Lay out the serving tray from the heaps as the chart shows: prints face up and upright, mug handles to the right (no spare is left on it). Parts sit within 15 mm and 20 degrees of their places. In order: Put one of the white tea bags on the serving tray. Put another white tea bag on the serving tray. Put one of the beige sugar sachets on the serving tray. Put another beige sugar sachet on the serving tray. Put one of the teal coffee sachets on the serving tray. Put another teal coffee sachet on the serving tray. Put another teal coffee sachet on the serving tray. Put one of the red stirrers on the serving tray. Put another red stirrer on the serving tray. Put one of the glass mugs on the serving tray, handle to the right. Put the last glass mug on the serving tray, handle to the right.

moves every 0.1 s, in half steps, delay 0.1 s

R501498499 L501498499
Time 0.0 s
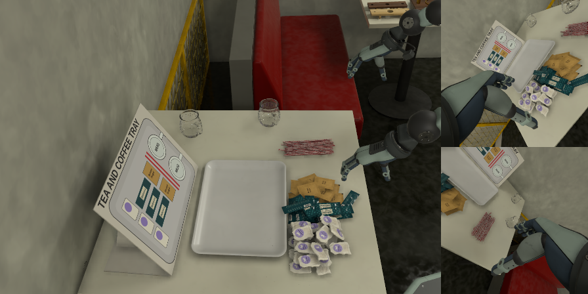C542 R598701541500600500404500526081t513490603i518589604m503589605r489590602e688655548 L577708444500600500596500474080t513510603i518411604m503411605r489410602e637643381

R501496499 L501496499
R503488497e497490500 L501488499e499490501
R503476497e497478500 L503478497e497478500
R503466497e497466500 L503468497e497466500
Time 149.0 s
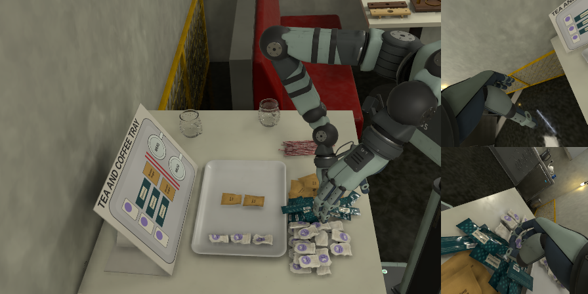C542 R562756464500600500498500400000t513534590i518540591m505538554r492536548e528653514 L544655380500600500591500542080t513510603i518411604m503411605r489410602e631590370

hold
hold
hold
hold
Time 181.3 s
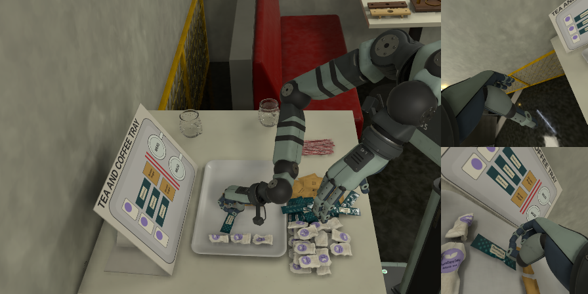C542 R488762467464593507421465551000t513534590i517541591m505538554r492536548e543699517 L544655380500600500591500542080t513510603i518411604m503411605r489410602e631590370

R513500502492536488500
R513500502492534488500
R513500502492534488500
R513500502493534490500
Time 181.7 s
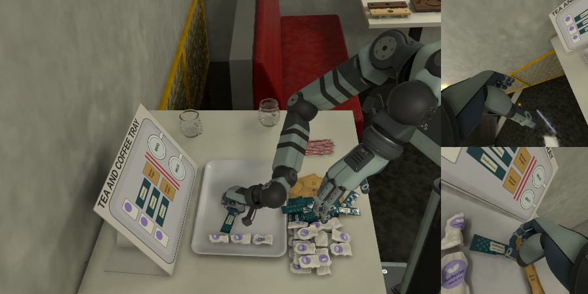C542 R491763467474596508435476572000t513534590i517541591m505538554r492536548e548706512 L544655380500600500591500542080t513510603i518411604m503411605r489410602e631590370

R513498502492534491500
R514498503490536490500
R514500503492536488500
R513500502492534488500
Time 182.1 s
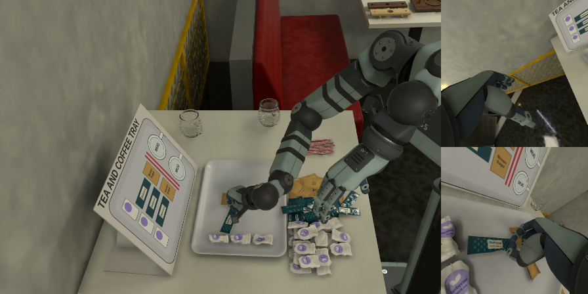C542 R493763467484599507455486588000t513534590i517541591m505538554r492536548e550710506 L544655379500600500591500542080t513510603i518411604m503411605r489410602e631590370

R511500503492534488500
R511500503493532490500
R510502502493530490500
R510506502493528493500e513514476
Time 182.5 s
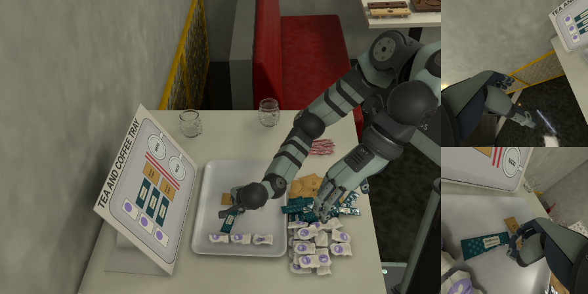C542 R496763468495600504478495598000t513534590i517541591m505538554r492536548e551711500 L544655379500600500591500542080t513510603i518411604m503411605r489410602e631590370

R511512503494522494500e519518482
R508520503496514496500
R504524502
R499518501
